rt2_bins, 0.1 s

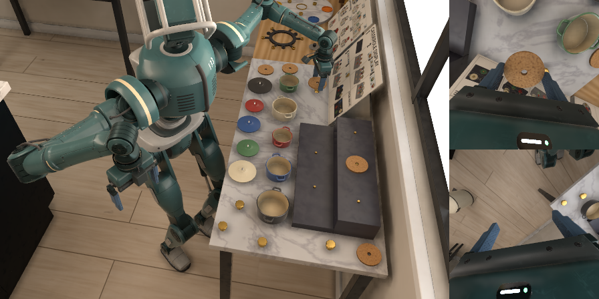R 275 -381 350, 0 0 -100, 0 100 0, 110. L 240 596 130, 0 0 -100, -75 66 0, 78. Base. Camera 856 -675 1216, -45 49 -75, 73 68 1

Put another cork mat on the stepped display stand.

0 128 128 128 128 128 128 0 137 114 130 128 127 123 81 128 128 128
